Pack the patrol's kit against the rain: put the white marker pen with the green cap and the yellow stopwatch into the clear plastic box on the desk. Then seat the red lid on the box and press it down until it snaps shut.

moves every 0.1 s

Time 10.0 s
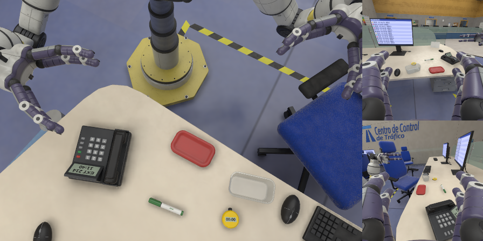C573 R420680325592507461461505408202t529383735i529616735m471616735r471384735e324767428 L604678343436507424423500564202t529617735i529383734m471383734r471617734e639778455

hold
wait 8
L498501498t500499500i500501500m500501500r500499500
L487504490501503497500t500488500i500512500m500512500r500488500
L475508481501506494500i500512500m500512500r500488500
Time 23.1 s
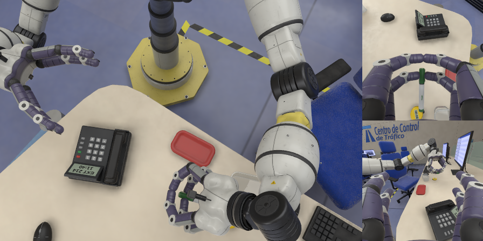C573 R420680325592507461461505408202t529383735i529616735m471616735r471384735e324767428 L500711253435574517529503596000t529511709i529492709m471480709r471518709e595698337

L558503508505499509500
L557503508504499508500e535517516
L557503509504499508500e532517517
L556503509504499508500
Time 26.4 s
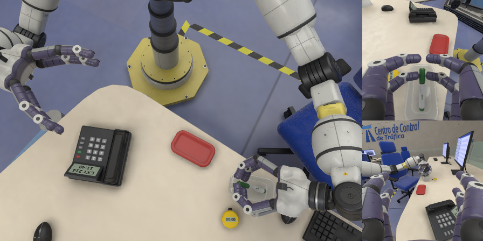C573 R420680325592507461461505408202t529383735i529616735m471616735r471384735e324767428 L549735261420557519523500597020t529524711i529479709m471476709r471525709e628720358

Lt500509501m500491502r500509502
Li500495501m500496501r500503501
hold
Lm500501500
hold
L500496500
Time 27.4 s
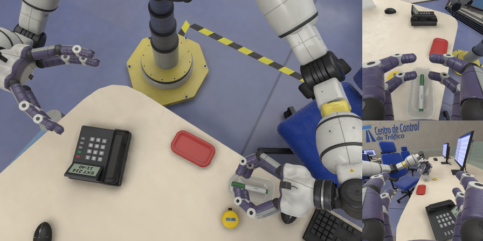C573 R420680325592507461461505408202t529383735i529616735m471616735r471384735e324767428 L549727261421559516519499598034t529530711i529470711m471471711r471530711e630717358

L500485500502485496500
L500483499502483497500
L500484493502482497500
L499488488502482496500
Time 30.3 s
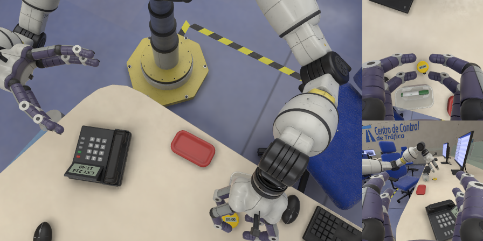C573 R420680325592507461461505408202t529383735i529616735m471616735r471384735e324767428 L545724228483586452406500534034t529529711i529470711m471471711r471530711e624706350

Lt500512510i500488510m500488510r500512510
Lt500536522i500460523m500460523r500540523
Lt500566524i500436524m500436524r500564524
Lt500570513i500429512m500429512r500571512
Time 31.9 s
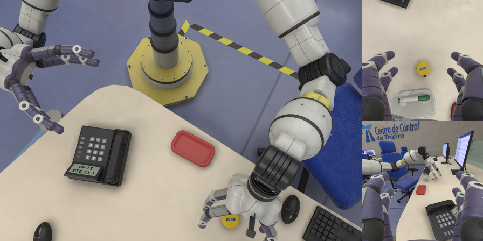C573 R420680325592507461461505408202t529383735i529616735m471616735r471384735e324767428 L544734226483586452406500534171t529599735i529403735m471404735r471597735e624709351

L499521497t500495500i500511500m500511500r500489500
L499521498t500493500i500511500m500512500r500489500
L499519499t500492500i500511500m500512500r500488500
L500520499t500492500i500511500m500512500r500488500
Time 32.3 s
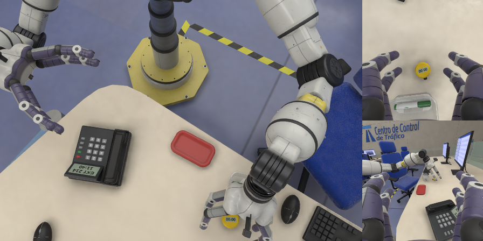C573 R420680325592507461461505408202t529383735i529616735m471616735r471384735e324767428 L544743225483586452406500534149t529591735i529417735m471418735r471583735e624713353

L500519499t500492500i500512500m500512500r500488500
L500517500t500491500i500512500m500512500r500488500
L500509500t500491500i500512500m500512500r500488500
Lt500490500i500512500m500512500r500488500
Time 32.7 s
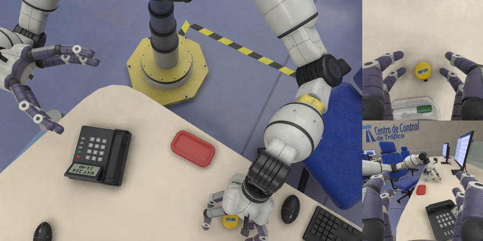C573 R420680325592507461461505408202t529383735i529616735m471616735r471384735e324767428 L544748225483586452406500534123t529580735i529431735m471432735r471570735e625715354

Lt500490499i500512500m500512500r500488500
Lt500490499i500512500m500512500r500488500
Lt500490500i500512500m500512500r500488500
Lt500488500i500505500m500505500r500489500
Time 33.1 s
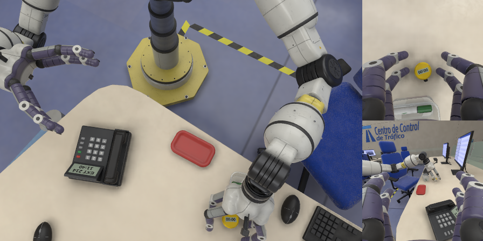C573 R420680325592507461461505408202t529383735i529616735m471616735r471384735e324767428 L544748225483586452406500534096t529567735i529445735m471444735r471557735e625715354

Lt500488500i500505500m500505500r500495500
Lt500488500m500504500r500495500
Lt500499500i500504500
Lt500495499i500512498m500513498r500487498
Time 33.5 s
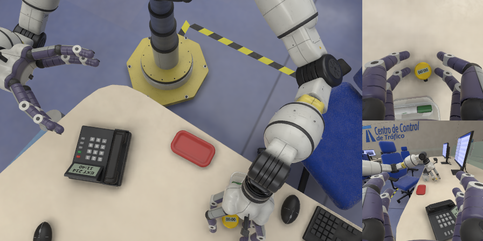C573 R420680325592507461461505408202t529383735i529616735m471616735r471384735e324767428 L544748225483586452406500534082t529557734i529449735m471447735r471553735e625715354

Lt500491499i500519497m500519497r500481497
Lt500492499i500514498m500514498r500485498
Lt500491499i500512498m500512498r500488498
Lt500492499i500509499m500512499r500488499
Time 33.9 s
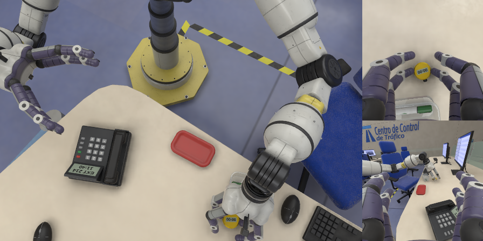C573 R420680325592507461461505408202t529383735i529616735m471616735r471384735e324767428 L544749225483586452406500534054t529546733i529467732m471460733r471540733e625715354

Lt500492499i500508499m500512498r500487498
Lm500512498
hold
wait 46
L500498500
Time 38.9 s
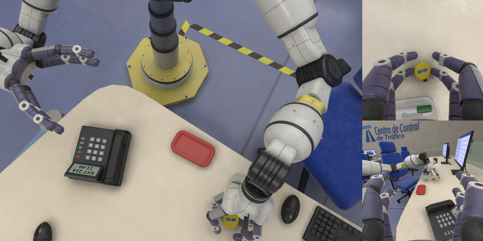C573 R420680325592507461461505408202t529383735i529616735m471616735r471384735e324767428 L544748225483586452406500534042t529540732i529473731m471460734r471540734e625715354

L500493500
L500484500e497497497
L500475500
L500465500500498500500
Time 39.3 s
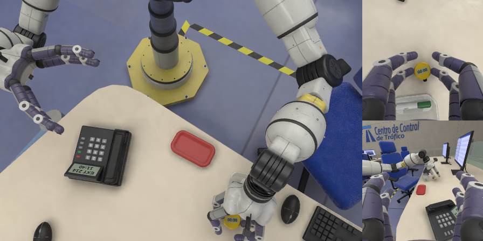C573 R420680325592507461461505408202t529383735i529616735m471616735r471384735e324767427 L544741225483586452406500533042t529540732i529473731m471460734r471539734e624714353

L501457501499496500500
L506457510499495500500
L514463520499494500500
L523477531499494501500
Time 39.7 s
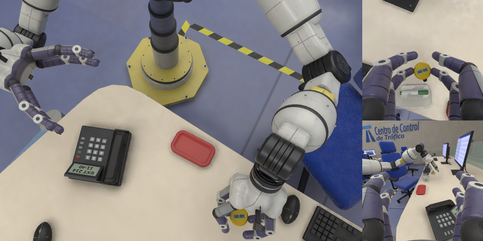C573 R420680325592507461461505408202t529383735i529616735m471616735r471384735e324767428 L547726229486585449404501527042t529540732i529473731m471460734r471539734e626707352

L527489537499495501500
L529498539500495500500e533506525
L527502537501495500500
L521505530501496501500
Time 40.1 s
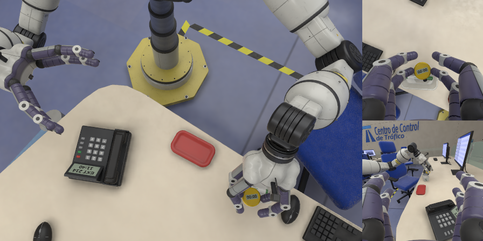C573 R420680325592507461461505408202t529383735i529616735m471616735r471384735e324767428 L559723246490583445402500518041t529540732i529473731m471460734r471539734e641709363

L517509524501497500500
L511512515502498500500
L505513507502498500500
L502510502
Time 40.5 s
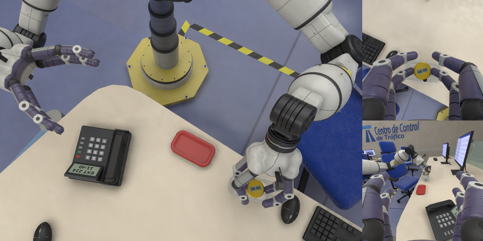C573 R420680325592507461461505408202t529383735i529616735m471616735r471384735e324767428 L563727252492583445401500514041t529540732i529473731m471460734r471539734e648710369

hold
hold
hold
hold
hold
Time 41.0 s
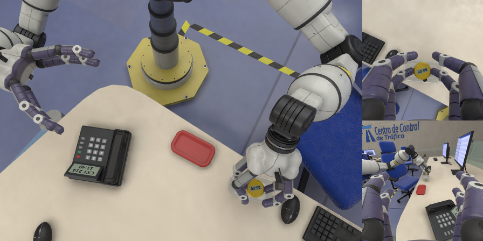C573 R420680325592507461461505408202t529383735i529616735m471616735r471384735e324767428 L564728252492584446401500514041t529540732i529473731m471460734r471539734e647710369

hold
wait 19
L499510501
L498519501
L498523501
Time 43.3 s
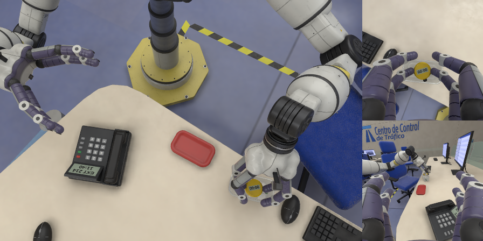C573 R420680325592507461461505408202t529383735i529616735m471616735r471384735e324767428 L563732252492584446401500514041t529540732i529473731m471460734r471539734e648712370

L499518500
L500514501
L500513501
L500507500
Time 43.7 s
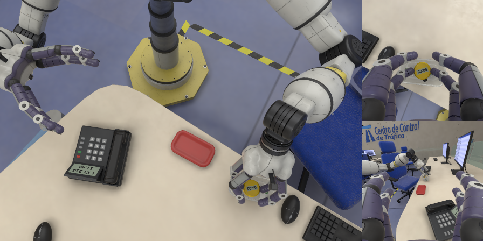C573 R420680325592507461461505408202t529383735i529616735m471616735r471384735e324767428 L563739252492584446401500514041t529540732i529473731m471460734r471539734e649714372

hold
hold
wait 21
Lt500502501i500496501m500508498r500492498
Lt500504502i500487503m500501500r500501500
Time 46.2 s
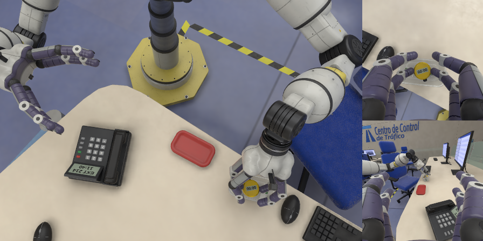C573 R420680325592507461461505408202t529383735i529616735m471616735r471384735e324767428 L563739252492584446401500514042t529540733i529473731m471460734r471539734e649715372

Lt500506502i500482503m500494501r500506501
Lt500505501i500484502m500493501r500507501
Lr500506501
Lm500497500r500503500
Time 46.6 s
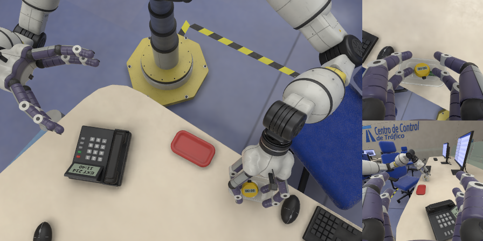C573 R420680325592507461461505408202t529383735i529616735m471616735r471384735e324767428 L563739252492584446401500514066t529546734i529455734m471454735r471546735e649714372

hold
hold
hold
L500497500
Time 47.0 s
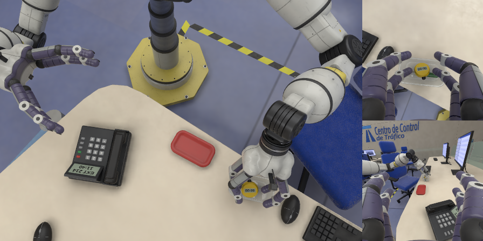C573 R420680325592507461461505408202t529383735i529616735m471616735r471384735e324767428 L563739252492584446401500514068t529547734i529453734m471453735r471547734e649714372

L500491500
L500479500
L500470500500502500500
L500470500500506500500
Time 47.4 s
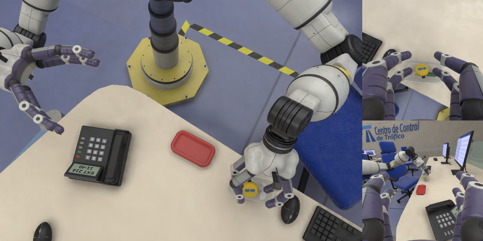C573 R420680325592507461461505408202t529383735i529616735m471616735r471384735e324767428 L563729252491583445401500517068t529547734i529453734m471453735r471547734e648712371

L499478501501510499500
L494485506501514499500
L486489512501517499500
L482493516500518499500e502500502
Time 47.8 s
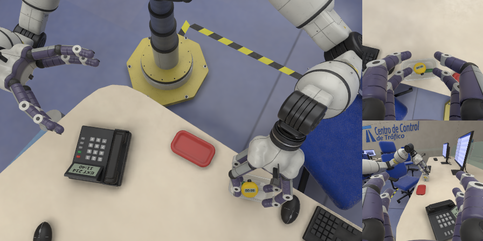C573 R420680325592507461461505408202t529383735i529616735m471616735r471384735e324767428 L559723256481584449407502537068t529547734i529453734m471453735r471547734e650708370

L481497516501519499500
L480499517501520499500
L480499517501520499500
L480499517501519500500
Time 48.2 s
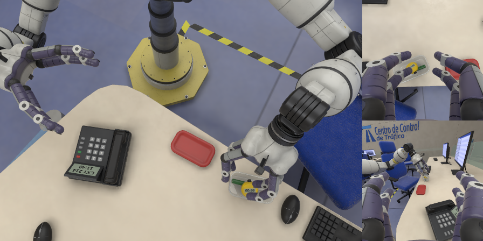C573 R420680325592507461461505408202t529383735i529616735m471616735r471384735e324767427 L551723262471585456419504559068t529547734i529453734m471453735r471547734e650708371

L480500516502519500500
L480500516502519499500
L479500516501519499500
L479501517501519499500
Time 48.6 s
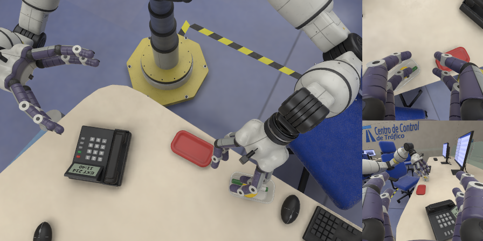C573 R420680325592507461461505408202t529383735i529616735m471616735r471384735e324767428 L540722271461586467442505582068t529547734i529453734m471453735r471547734e648708369

L480501517502518499500
L480501516502518499500
L479500516502519499500
L478500516502520499500
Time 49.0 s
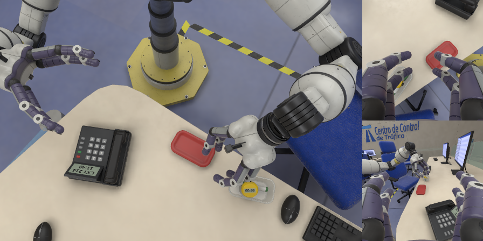C573 R420680325592507461461505408202t529383735i529616735m471616735r471384735e324767427 L532723279455587481467504594068t529547734i529453734m471453735r471547734e644708366

L479499516502519499500
L479500516501519499500
L479501516501518499500
L478500516502519499500
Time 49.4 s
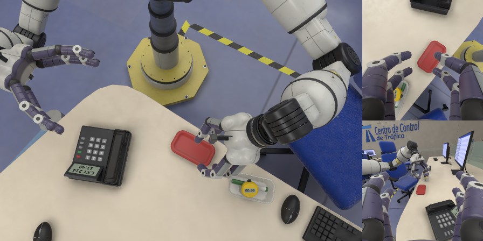C573 R420680325592507462461505408202t529383735i529616735m471616735r471384735e324767427 L523723286453588494494503600068t529547734i529453734m471453735r471547734e638709360

L478500516502519498500
L478501516501519498500
L479503516501518498500e481495486
L481509514501518499500e487490489
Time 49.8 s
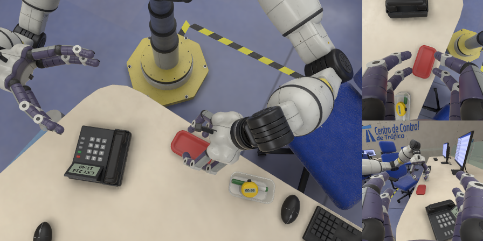C573 R420680325592507462461505408202t529383735i529616735m471616735r471384735e324767427 L514724294456589509523502597068t529547734i529453734m471453735r471547734e629708354

L484514511501517499500e488494491
L490517506501515499500e488500493
L495518503501513499500e492498495
L498515501501510499500e496494496
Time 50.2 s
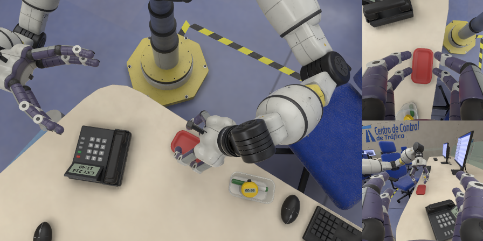C573 R420680325592507461461505408202t529383735i529616735m471616735r471384735e324767428 L510731297460590519544500590068t529547734i529453734m471453735r471547734e624706351

L500510500500506500500e500493498
L500505499500503500500e501495499
L500502500500501500500
hold
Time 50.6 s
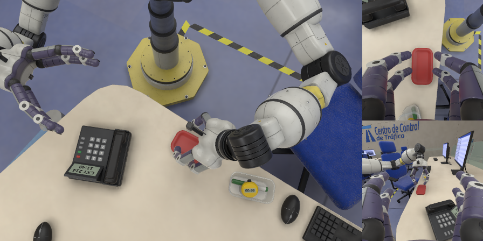C573 R420680325592507461461505408202t529383735i529616735m471616735r471384735e324767428 L510733297461590522548500588068t529547734i529453734m471453735r471547734e624704350

hold
hold
L497513502t500506500i500494500m500494500r500506500
L494527503t500518500i500482500m500482500r500518500
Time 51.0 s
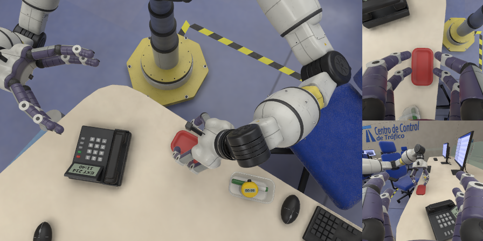C573 R420680325592507461461505408202t529383735i529616735m471616735r471384735e324767428 L509736297462590521548500588074t529550734i529451734m471450735r471550734e624705350

L494533504t500524500i500476500m500477500r500524500
L496529503
L498523502i500490500m500490500
L500517500
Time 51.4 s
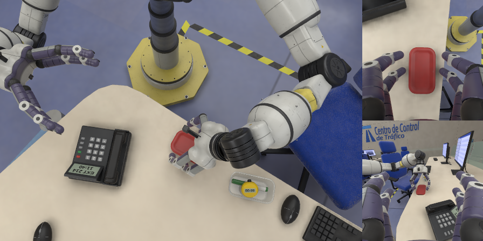C573 R420680325592507461461505408202t529383735i529616735m471616735r471384735e324767428 L508748298462590522548499588117t529571734i529429734m471429735r471571734e625710352

L500510500
hold
hold
hold
Lt500488500i500512500m500512500r500488500
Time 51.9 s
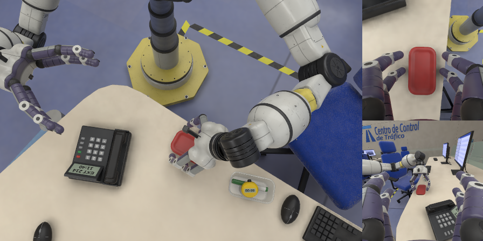C573 R420680325592507461461505408202t529383735i529616735m471616735r471384735e324767428 L507749298461590521548500588117t529571734i529429734m471429735r471571734e625711353

hold
Lt500488500i500512500r500488500
Li500505500m500505500r500495500
Lt500497500i500503500m500505500r500495500
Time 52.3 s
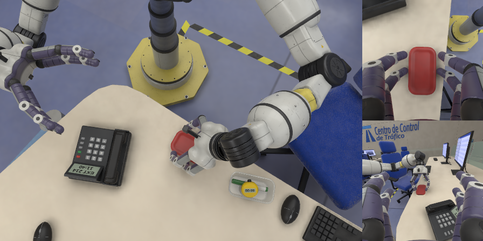C573 R420680325592507461461505408202t529383735i529616735m471616735r471384735e324767428 L507749298462590521548500588091t529558734i529441735m471438735r471562734e625711353

Li500502500m500505500
hold
Lm500501500r500499500
Lt500496500i500506500m500506500r500494500
Lt500491499i500512498m500513499r500487499
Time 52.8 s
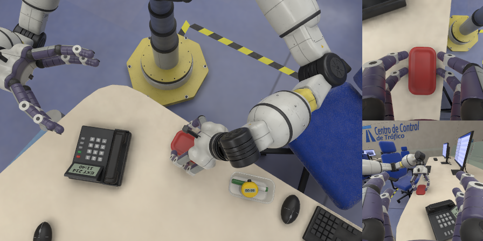C573 R420680325592507461461505408202t529383735i529616735m471616735r471384735e324767428 L507749298462590521548500588084t529555734i529445735m471439735r471560734e625711353

Lt500487498i500518497m500520498r500481498
Lt500503500i500496500m500505500r500497500
Lt500508501m500505500
Li500487502r500497500
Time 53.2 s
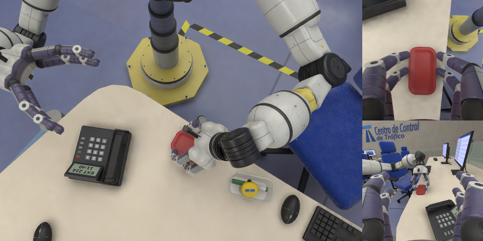C573 R420680325592507461461505408202t529383735i529616735m471616735r471384735e324767428 L507749298462590521548500588083t529555734i529446734m471440735r471559734e625711353

Lm500506500
L500501500r500495500
L500497500m500507500
L500489500m500508500r500494500
